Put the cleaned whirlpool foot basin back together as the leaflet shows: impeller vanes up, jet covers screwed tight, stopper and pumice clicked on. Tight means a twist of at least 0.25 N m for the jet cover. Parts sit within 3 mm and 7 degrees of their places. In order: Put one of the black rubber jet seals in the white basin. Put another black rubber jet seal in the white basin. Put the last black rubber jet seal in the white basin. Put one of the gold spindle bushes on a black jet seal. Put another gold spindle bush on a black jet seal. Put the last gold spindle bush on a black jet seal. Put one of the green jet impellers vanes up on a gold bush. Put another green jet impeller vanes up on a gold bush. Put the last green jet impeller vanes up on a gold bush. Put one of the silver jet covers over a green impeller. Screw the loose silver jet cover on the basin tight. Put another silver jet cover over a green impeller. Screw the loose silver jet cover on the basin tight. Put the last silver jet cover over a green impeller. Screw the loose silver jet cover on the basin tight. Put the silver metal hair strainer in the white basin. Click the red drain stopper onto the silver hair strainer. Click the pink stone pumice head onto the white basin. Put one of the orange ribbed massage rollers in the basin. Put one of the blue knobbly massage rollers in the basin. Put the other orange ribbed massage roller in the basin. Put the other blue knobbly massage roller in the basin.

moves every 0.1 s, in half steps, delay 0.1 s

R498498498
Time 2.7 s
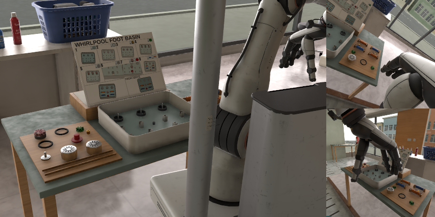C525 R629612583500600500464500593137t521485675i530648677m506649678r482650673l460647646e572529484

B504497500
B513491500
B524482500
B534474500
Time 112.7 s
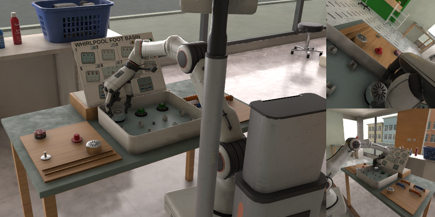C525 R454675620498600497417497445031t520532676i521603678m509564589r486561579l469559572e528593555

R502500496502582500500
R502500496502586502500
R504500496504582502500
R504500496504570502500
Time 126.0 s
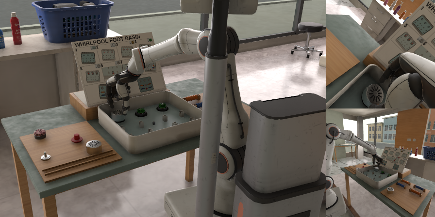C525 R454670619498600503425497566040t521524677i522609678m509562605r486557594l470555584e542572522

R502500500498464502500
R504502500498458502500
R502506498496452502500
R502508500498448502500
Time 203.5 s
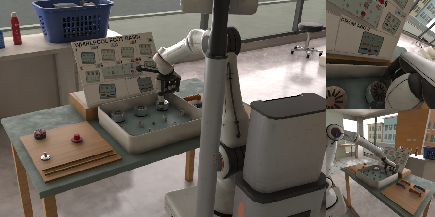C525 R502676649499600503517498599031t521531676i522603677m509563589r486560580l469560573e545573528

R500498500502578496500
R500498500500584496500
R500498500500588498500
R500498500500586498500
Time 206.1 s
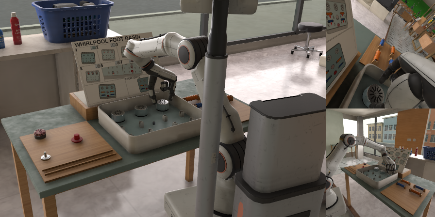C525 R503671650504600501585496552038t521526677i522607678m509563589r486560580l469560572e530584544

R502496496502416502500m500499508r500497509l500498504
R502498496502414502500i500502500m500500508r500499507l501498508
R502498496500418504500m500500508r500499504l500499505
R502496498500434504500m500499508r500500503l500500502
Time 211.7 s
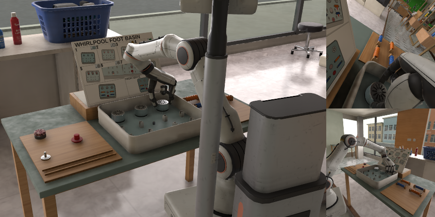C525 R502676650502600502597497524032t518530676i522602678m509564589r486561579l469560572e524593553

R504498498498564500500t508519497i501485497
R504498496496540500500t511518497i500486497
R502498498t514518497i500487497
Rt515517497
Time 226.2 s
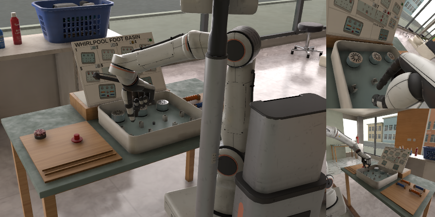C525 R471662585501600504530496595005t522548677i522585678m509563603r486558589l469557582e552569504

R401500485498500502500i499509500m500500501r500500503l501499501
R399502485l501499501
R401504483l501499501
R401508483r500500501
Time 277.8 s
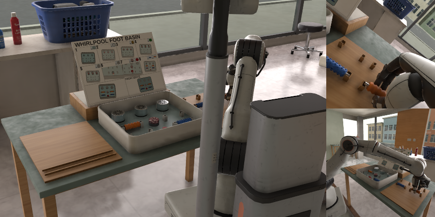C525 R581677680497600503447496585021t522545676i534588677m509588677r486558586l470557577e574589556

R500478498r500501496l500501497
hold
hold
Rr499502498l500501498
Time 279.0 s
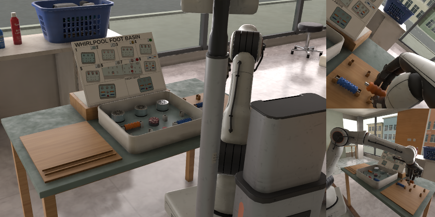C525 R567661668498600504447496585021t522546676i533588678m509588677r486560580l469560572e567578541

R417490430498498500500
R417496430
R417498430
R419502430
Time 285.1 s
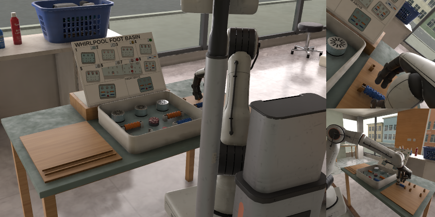C525 R551675660498600503447496585040t521536677i534597678m509597678r486557594l469556584e562576537

R502518506
R500518500
R500522498
R500520498
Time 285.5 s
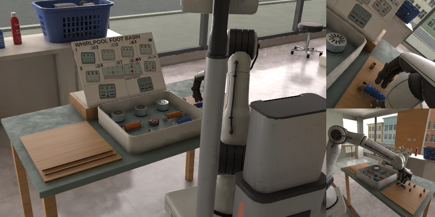C525 R551679661497600503447496585040t521536677i534597678m509597678r486557594l469556584e562577539

R500512498
R500502498t500503500i500498500m500497500
R500500498t500508500i500492500m500492500
R500500498t500512500i500488500m500488500
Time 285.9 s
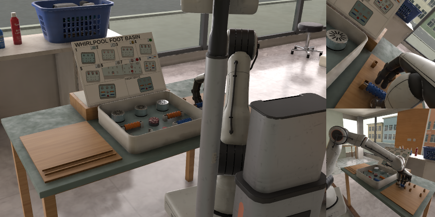C525 R551682661498600503447496585033t521539677i534594678m509593678r486557594l469556584e562577540

R500500498t500511500i500488500m500489500
Rt500501499i500500499m500500499r500500499l501500500
Rt501506498i499500499m499499498r500501497l501500498
Rt501511496i499498498m499497497r500500496l501501496
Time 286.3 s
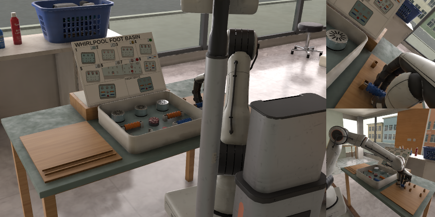C525 R551682661498600503447496585024t521544677i534588678m509588678r486557593l470556584e562577540

R502492498i499496499r500500496
R502484498t501511497i499494498m500494498r500500496l501501496
R500476498r500500496l501501497
R500474498r500501496l500501497
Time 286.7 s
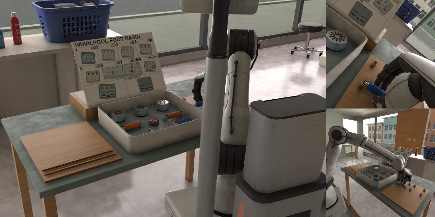C525 R551679661498600503447496585021t521546676i533588677m509588677r486557587l470557578e562577539

R500468498t501510498r500501496l500501497
R502468498
R502478498r499501496l500501497
hold
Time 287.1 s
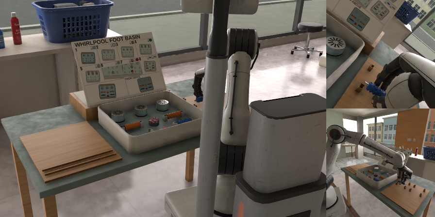C525 R551674661498600503447496585021t521545676i533588677m509588677r486558583l470558575e562576537

Rr499501497l500501497
hold
R498494496r500502499
R489472489500498500500
R476450476
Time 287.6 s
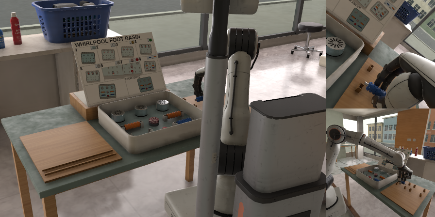C525 R551674661498600503447496585021t521545676i533588677m509588677r486559580l469559572e562576537

R459444453
R445456434
R437466426
R432474423
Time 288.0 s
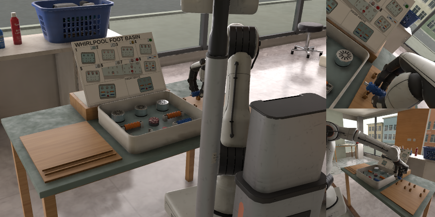C525 R541663650498600504447496585021t521545676i533588677m509588677r486560580l469559572e558571521

R432482421
R434490420
R432494419
R430494419t500511497r499501499
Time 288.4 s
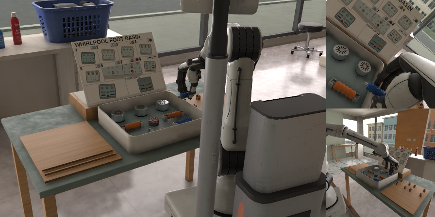C525 R526659633498600504447496585021t521545676i533588677m509588677r486560580l469559572e557568504

R432496421
R432498421
R432500419
R434502420
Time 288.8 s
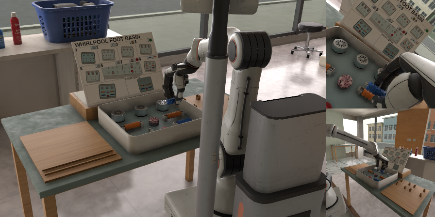C525 R511659615498600504447496585021t521545676i533588677m509588677r485561579l469559572e561569490

R434506420
R432508421
R432512421
R435518426
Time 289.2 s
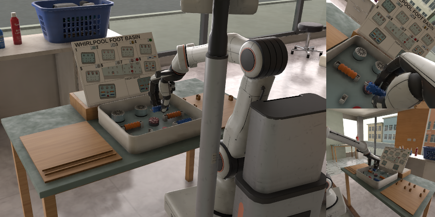C525 R496661597498600504447496585021t521545676i533588677m509588677r485561579l469559572e569571482

R437528428
R443538434
R461546455
R478548475
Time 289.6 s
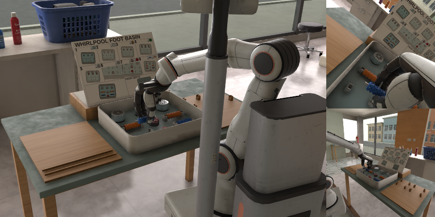C525 R484666583498600504447496584021t521545676i533588677m509588677r485561579l469559572e574572484

R491536491
R498520496
R500508500
R502504500
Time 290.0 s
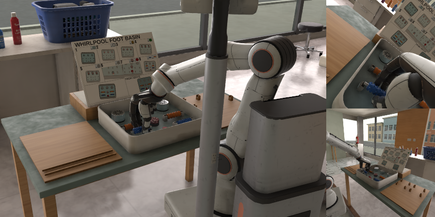C525 R481674580498600503446496584021t521545676i533588677m509588677r485561579l469559572e573571487

R502502500
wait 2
R500500500
hold
R500504500
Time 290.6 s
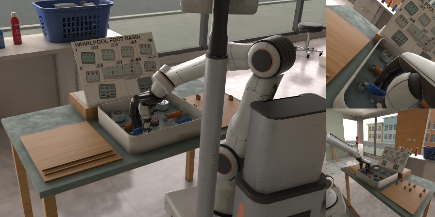C525 R481675580498600503446496584021t521545676i533588677m509588677r485561579l469559572e572571487

R502506500
R502510500
R500512500
R500512500
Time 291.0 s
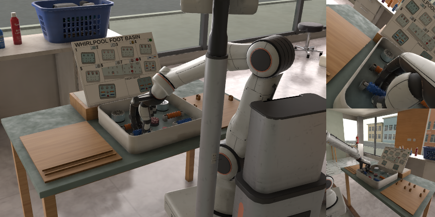C525 R481677580498600503446496584021t521545676i533588677m509588677r485561579l469559572e572571488

R500508502
hold
R502502500
hold
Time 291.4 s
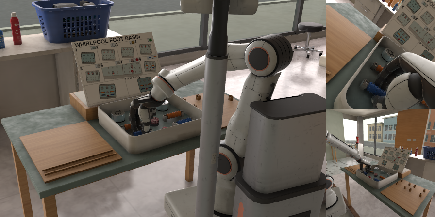C525 R481679580498600503446496584021t521545676i533588677m509588677r485561579l469559572e571570489

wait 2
R502498500t500505498i500498499m500497499
R502496500t501500500i500499500m500499500l500500501
Rt500499500i500501500m500501500l500500501
R500492500t500499500i500502500m500502500l501500500
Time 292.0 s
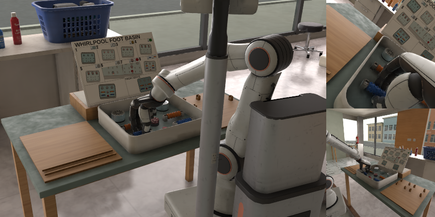C525 R481679580498600503446496584023t521545676i534588677m509588678r485561579l469559572e571570488

R502474500t500498500i500502500m500502500l501500500
R504448502t500501500i499500500m500500499
R511422507500502500500t500494500i500505500m500505500r500499502l500499502
R517406513498504498500t500489500i500512500m500511500r500500505l501497507
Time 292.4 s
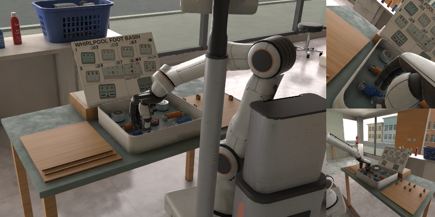C525 R482671580497600503447496584026t521543676i533590677m509590677r485561579l469559572e574572485

R530398524498506498500t500484500i501517501m500516501r500498505l501498505
R544406533498508498500t500483500i500518500m500517500r501497509l502497505
R559422544498512498500t500482500i500517500m500517500r500498507l501498504
R570436553498514498500t500482500i500517500m500517500r500501505l501498504
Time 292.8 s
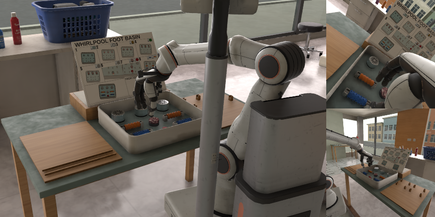C525 R489650586498600502451497587066t521524677i534611678m509610678r486557589l470555579e575573478

R578454561496516496500t500485500i500514500m500514500r500500503l501500503
R583472562496518496500i500507500m500509500
R572486555498516496500r500499502l500501502
R555494542500512496500
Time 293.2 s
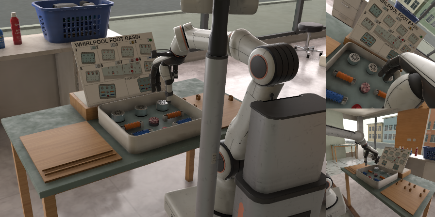C525 R506641599498600500462500593099t521507677i534627678m509627678r486557593l470555583e568572478

R532498524
hold
hold
hold
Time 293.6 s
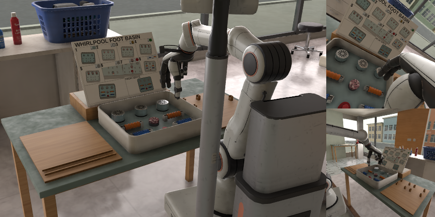C525 R511641603499600499466500594100t521506677i534627678m509627678r486557594l469555584e567572479

hold
hold
hold
hold
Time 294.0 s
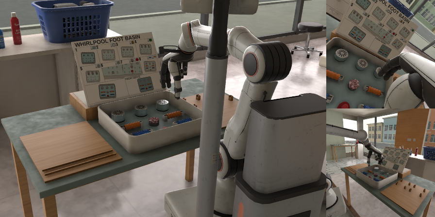C525 R511641603500600500466500594100t521506677i534627678m509627678r486557594l469555584e567572479

hold
hold
hold
hold
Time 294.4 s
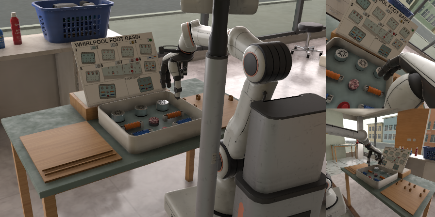C525 R511641603500600500466500594100t521506677i534627678m509627678r486557594l469555584e567572479

hold
hold
hold
hold
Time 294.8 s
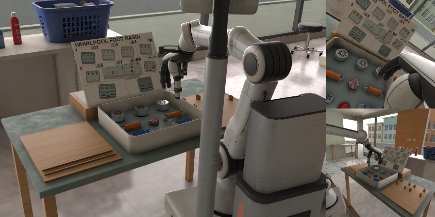C525 R511641603500600500466500594100t521506677i534627678m509627678r486557594l469555584e567572479

done
